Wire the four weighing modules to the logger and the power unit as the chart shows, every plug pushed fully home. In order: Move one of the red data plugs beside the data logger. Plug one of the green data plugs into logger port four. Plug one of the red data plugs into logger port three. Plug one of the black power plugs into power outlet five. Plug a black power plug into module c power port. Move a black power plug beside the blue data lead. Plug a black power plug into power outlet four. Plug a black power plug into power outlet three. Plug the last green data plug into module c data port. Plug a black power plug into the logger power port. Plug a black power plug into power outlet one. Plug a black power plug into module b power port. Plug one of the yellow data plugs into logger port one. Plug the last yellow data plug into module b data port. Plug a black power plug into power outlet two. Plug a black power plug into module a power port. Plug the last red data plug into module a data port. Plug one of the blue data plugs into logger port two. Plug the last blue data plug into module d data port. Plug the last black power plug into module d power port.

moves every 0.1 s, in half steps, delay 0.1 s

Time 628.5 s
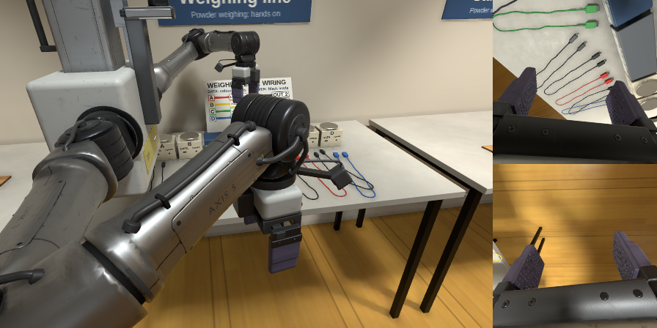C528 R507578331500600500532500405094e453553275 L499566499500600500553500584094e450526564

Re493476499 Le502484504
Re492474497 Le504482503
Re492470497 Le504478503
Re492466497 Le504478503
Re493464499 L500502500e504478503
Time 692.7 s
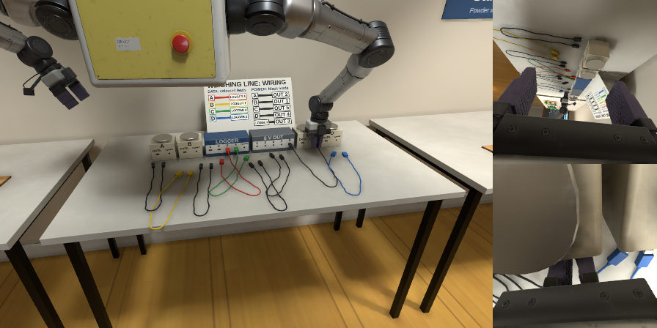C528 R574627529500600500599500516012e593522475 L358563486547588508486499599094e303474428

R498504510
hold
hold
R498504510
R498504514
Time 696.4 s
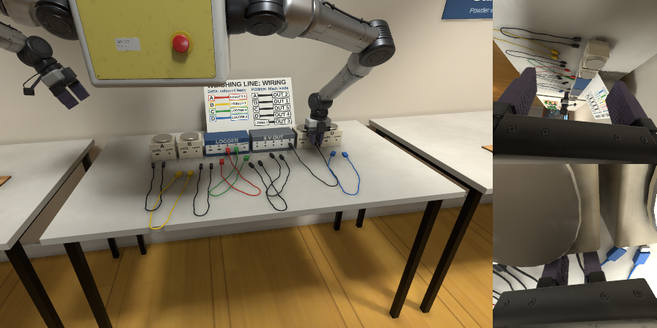C528 R574624529500600500599500516022e594520474 L358563486547588508486499599094e303474428

R457464473500494500505
R437482465500494500500
R430496464500494500500
R427502463500494500500
R426500461500492500497e496506509
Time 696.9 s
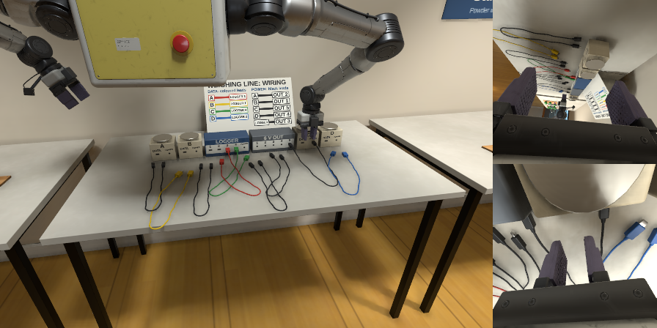C528 R562616522500600501598500520027e596517470 L358563486547588508486499599094e303474428

R426498461500492500500e494506514
R425498464500494500500
R428506465500494500507
R433514465498494501500
R453528474498494501500
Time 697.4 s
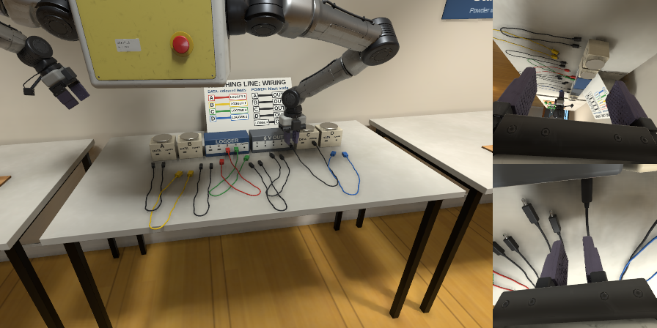C528 R543617512500600501597499526024e594520473 L358563486547588508486499599094e303474427

R478538489
R495536496500498500500
R500524500
R501512502
R501504502
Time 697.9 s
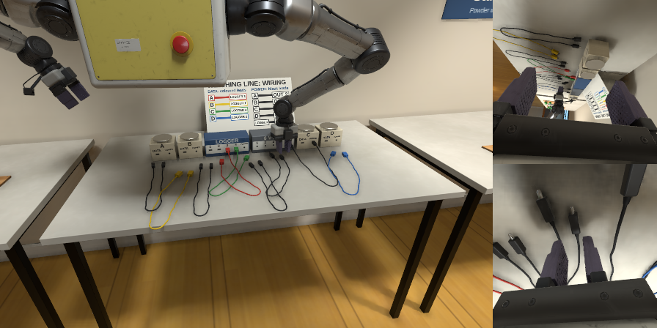C528 R537624509500600500596500529024e591526477 L358563486547588508486499599094e303474427

hold
hold
R501504502500500500503
R500510504500502500500
R499518507
R499524507500502500497
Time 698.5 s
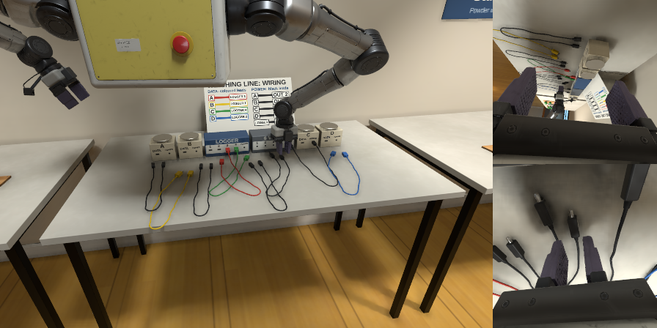C528 R537626509500600500596500529025e590527477 L358563486547588508486499599094e303474427

R500526504
R499524503
R501520502
R500516500
R500512500
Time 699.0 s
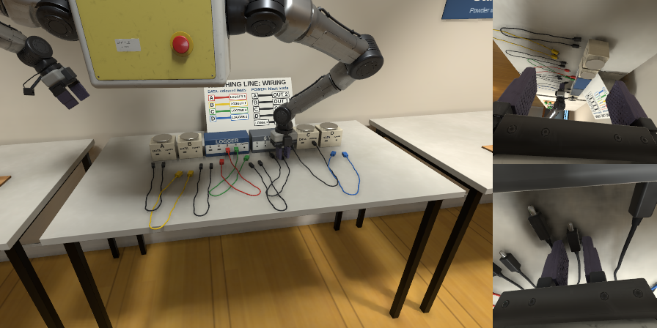C528 R537632511500600500596500528022e588531479 L358563486547588508486499599094e303474427

R500508500
hold
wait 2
R500500500500500500478
hold
hold
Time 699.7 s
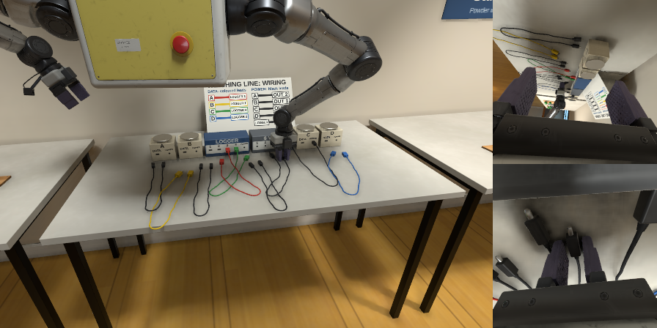C528 R537634511500600500596500528022e588532479 L358563486547588508486499599094e303474427

hold
hold
hold
hold
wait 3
R500492500
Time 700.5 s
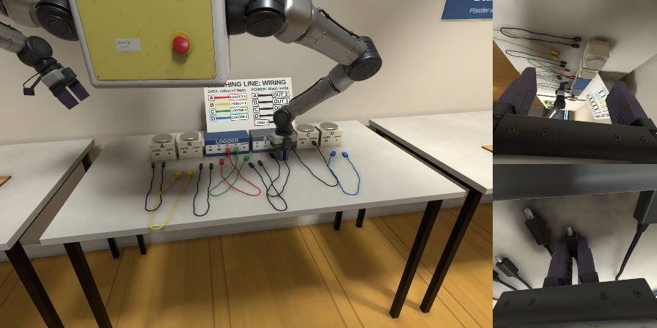C528 R537634511500600500596500528012e587532479 L358563486547588508486499599094e303474427

R500480500e505484502
R500462500
R499450498
R504438495
R513430495500502500500
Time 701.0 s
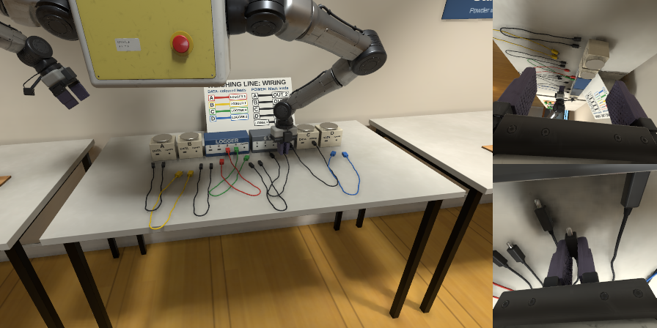C528 R537625510500600500596500528012e590527478 L358563487547588508486499599094e303474428

R531432500500506500500
R549442500500508500500
R564454501500510500500
R570466500500512500500
R575474502500512500500
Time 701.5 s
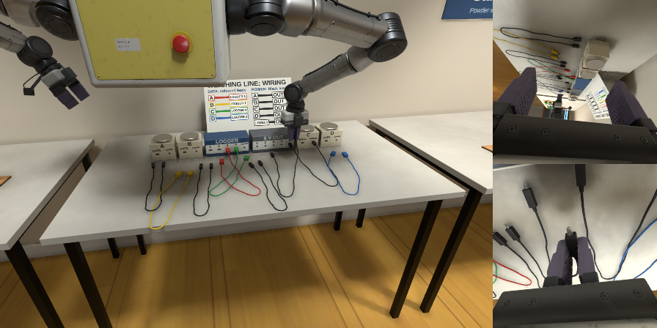C528 R548610510500600501598500521012e597516468 L358563486547588508486499599094e303474428

R577476501500512500500
R580478502500512500500
R581482504499512498500
R579488505499512498500
R576492504500512500500
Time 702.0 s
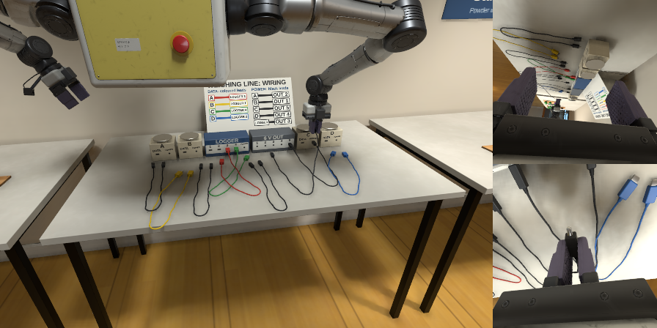C528 R569604511501600500599499510012e602509456 L358563486547588508486499599094e303474428

R574498505500512500500
R576502508500512500500
R576508513500512500500
R579512514502514499500
R575516516502512499500
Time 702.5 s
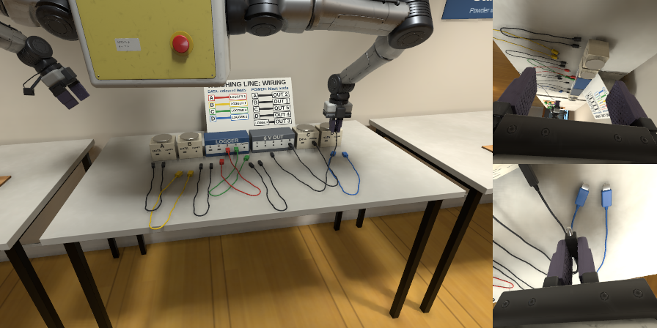C528 R589605513500600500600500499012e603506451 L358563486547588508486499599094e303474428

R573518516499512498500e497504520
R572522517499512498500
R571524520502512499500
R571534516500512500500
R565542514500512500500
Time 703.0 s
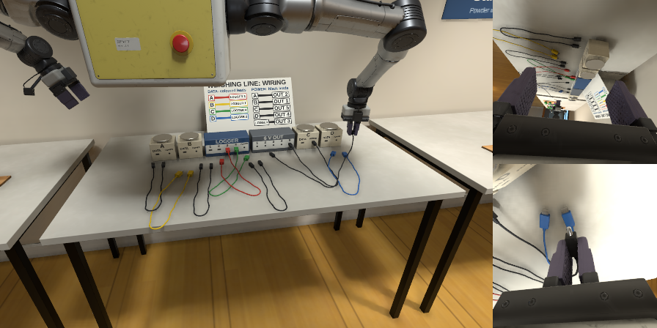C528 R608610517500600501599500488012e602509456 L358563486547588508486499599094e303474428

R548550511500510500500
R530554507501508497500
R515554503
R505550502500502500500
R501542502
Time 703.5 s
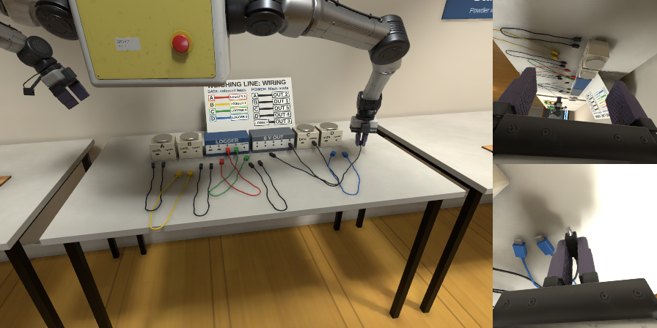C528 R618624519501600500598499481012e598518465 L358563486547588508486499599094e303474428

R500534500
R500524500
R500514500
R500506500
R500502500
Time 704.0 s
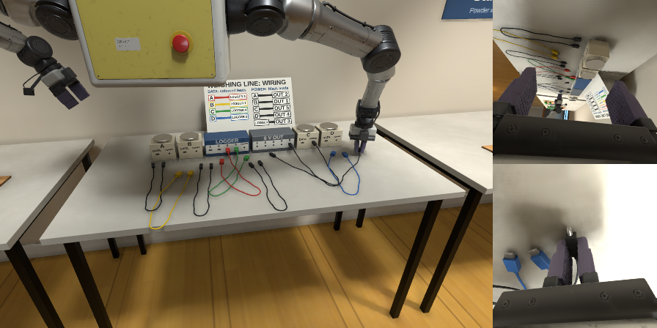C528 R618631520500600500598500481012e595524468 L358563486547588508486499599094e303474428

hold
hold
R501502502
R501506502e496500509
R500510500
R498510501
